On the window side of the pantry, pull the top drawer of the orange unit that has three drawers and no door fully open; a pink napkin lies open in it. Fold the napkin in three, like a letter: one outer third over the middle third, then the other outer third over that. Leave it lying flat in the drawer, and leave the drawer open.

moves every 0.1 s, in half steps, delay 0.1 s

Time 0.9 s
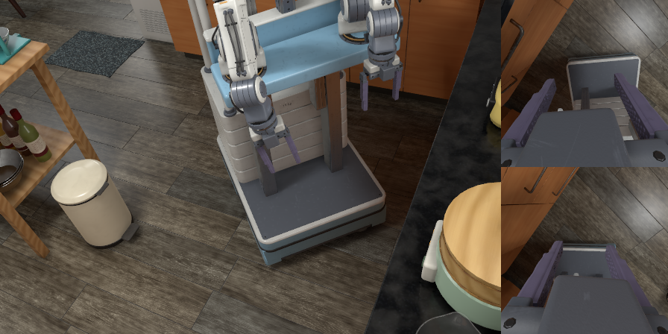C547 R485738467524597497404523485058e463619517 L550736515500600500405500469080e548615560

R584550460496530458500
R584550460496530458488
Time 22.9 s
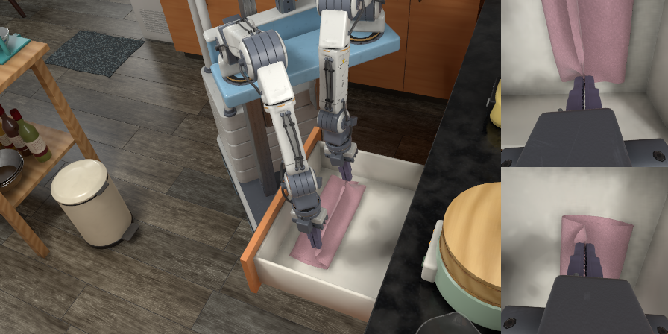C547 R496784437509599495411510545002e481658479 L523783491514599503412511546002e525651512

R457538522 L457538522
R471524515 L471524515
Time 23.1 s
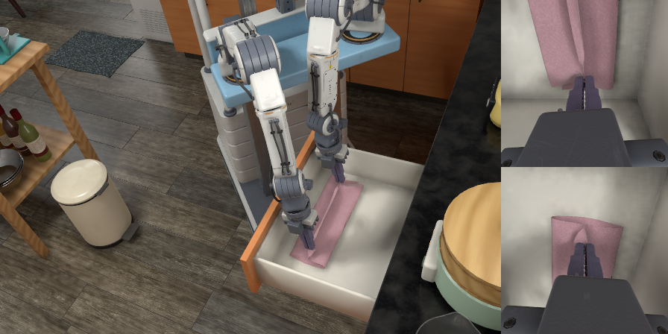C547 R492787439512599494412513545002e477660477 L519787493516599501412513546002e519654513

R482512509500500500514 L480512511500500500514
R490504506502500504500 L488504507502500504500
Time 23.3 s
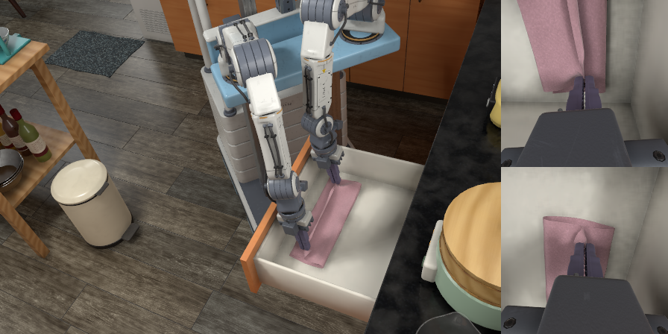C547 R489790440512599494412514545002e475661476 L516789494516599501412514545002e516656513

R490502504504500508500 L490502506504500508500
R482506501509500516500 L489506517509500516500
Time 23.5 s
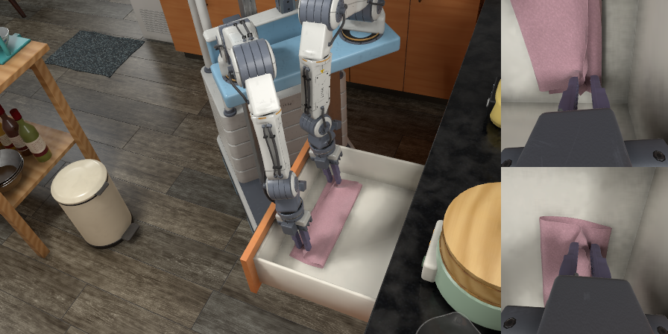C547 R489790441511599494412513545016e475661476 L515789495515599502412513546016e515656513

R472510497511500522500 L485510527511500522500
R468514493511500526500 L485516529513500525500
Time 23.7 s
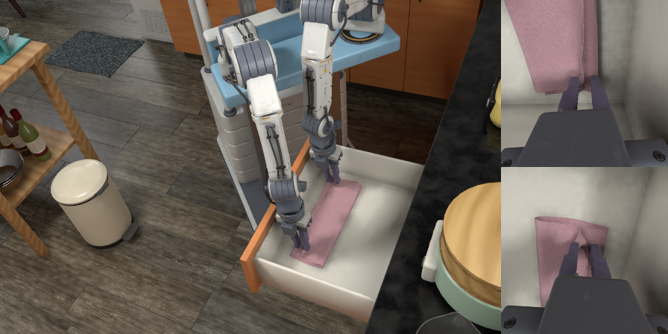C547 R487790441507600497411508545016e475661476 L514790496511599504411508546016e516656512

R472518495511500526500 L487518523513500525500
R480512497 L493512514509500518500
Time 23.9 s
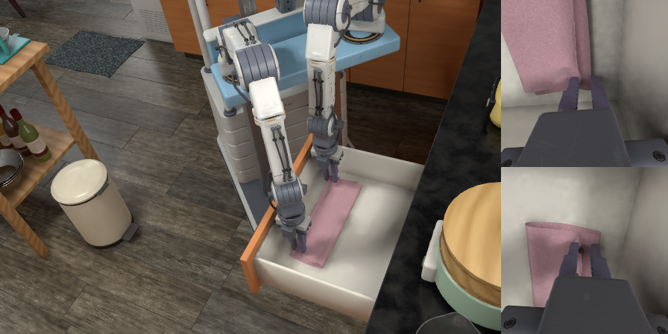C547 R484791440500600500411500545016e476663475 L513791499504600508411500546016e517657511

R490500498504500510500 L496500506
R496470500 L498470502
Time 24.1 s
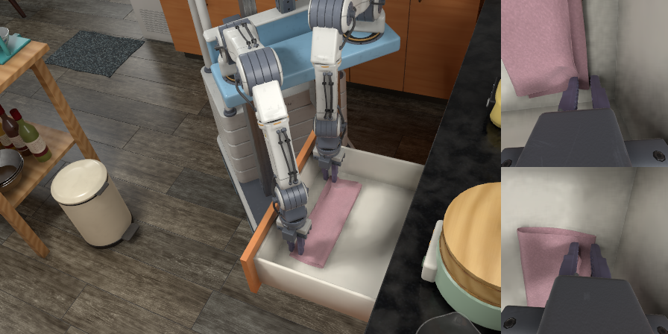C547 R483793440495600503411494545016e477666475 L512792500499599511411494546016e520658510

R502442500 L502442498
R514414497 L510414492
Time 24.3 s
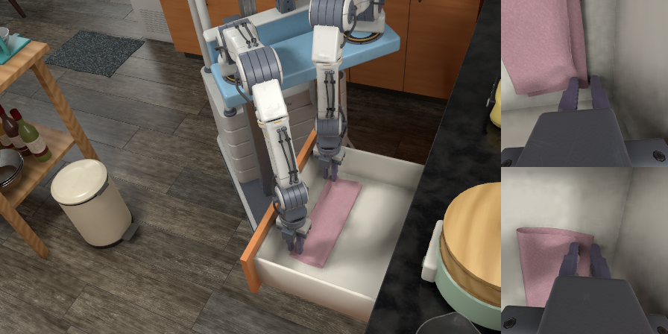C547 R483790440494600503411494545016e477665475 L512790500498599511411493546016e520657510

R526398495500500498518 L521398483500500498518
R543388488498500496500 L539388472498500496500
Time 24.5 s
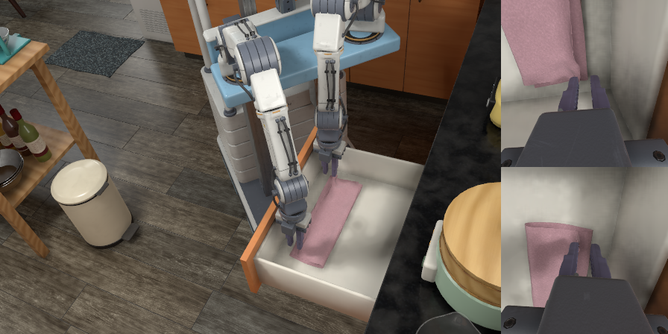C547 R484783440494600503411494545017e477660477 L513783499498599511411493546016e522652513

R555384485498500494519 L552384462498500494534
R561382483498500494500 L560382457496500492500
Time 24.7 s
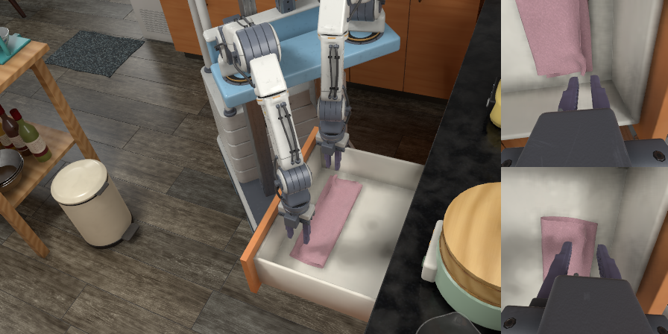C547 R487774439495600502411495545048e478654480 L516774497499599510411495546016e525645517

R563384481498500492500 L562386457498500492500
R557398483 L554400461498500492500
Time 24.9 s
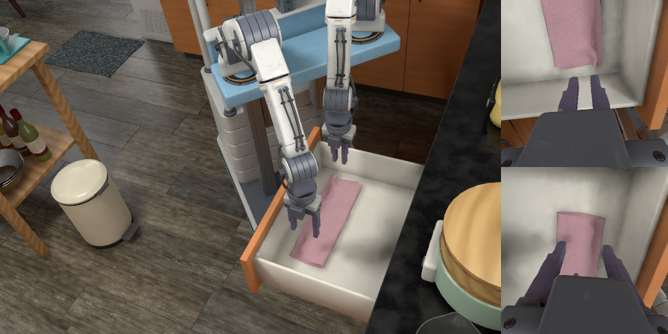C547 R492764437497600501411497545049e479649484 L521764493501600509411497546030e530638521

R545420486498500494500 L545420470
R530450491 L527450481
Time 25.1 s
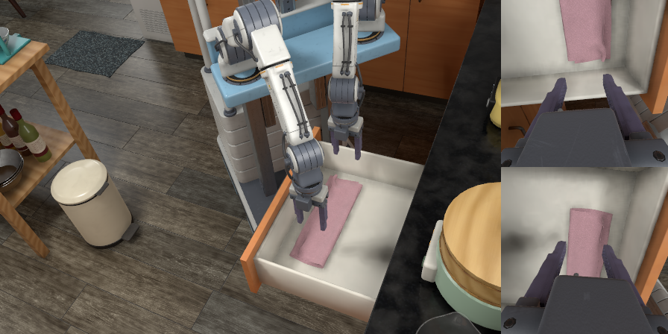C547 R497756436499600500411499546049e480645487 L526756490503600508411499546050e533633525

hold
hold
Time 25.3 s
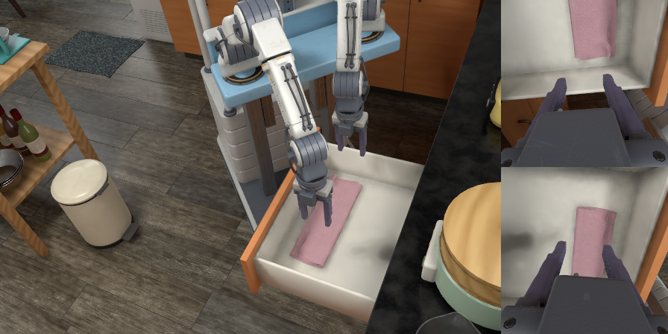C547 R499752435500600500411500546049e480643489 L528752488503600508411499546050e535631527

hold
hold
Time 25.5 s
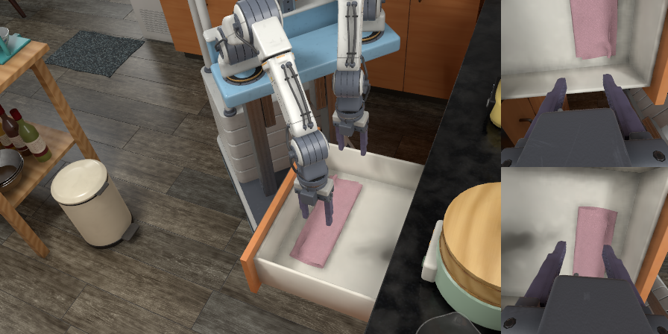C547 R500751435500600500411500546049e480643489 L528751488504600508411499546050e536631528

hold
hold
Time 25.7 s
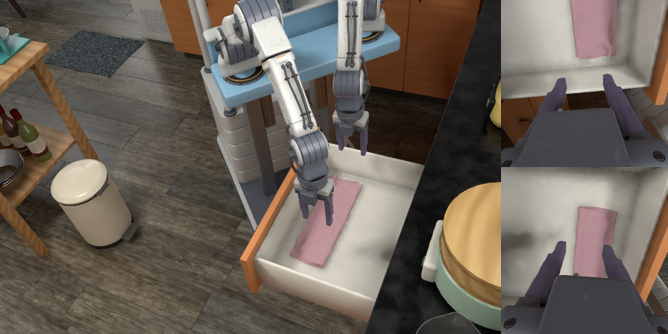C547 R500751435500600500411500546049e480643489 L528751488504600508411500546050e536631528

hold
hold
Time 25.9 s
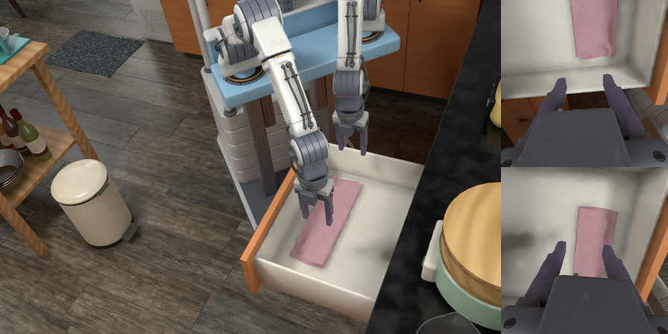C547 R500751435500600500411500546049e480643489 L528751488504600508411500546050e536631528

hold
hold
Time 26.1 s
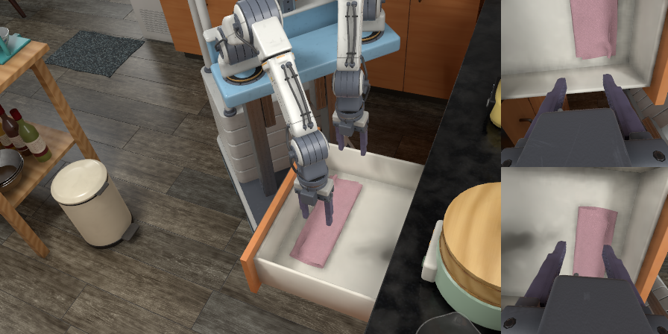C547 R500751435500600500411500546049e480643489 L528751488504600508411500546050e536631528

done
